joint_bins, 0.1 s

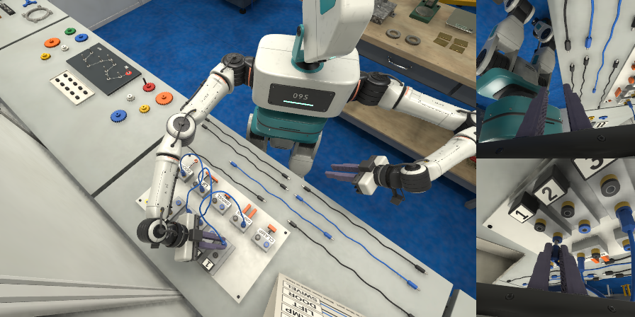R joints 90 23 -107 30 -36 88 79, 605 -175 932, -14 63 -77, -98 -22 0, 14. L joints 100 69 -97 118 -45 79 -76, 299 165 1006, -35 -57 -74, 86 -52 -1, 28. Torso joints 350. Base. Camera 737 -93 1767, -48 -9 -87, -19 98 0

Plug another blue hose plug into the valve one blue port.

127 127 128 127 128 128 127 1 128 128 128 128 128 128 128 56 128 128 128 128
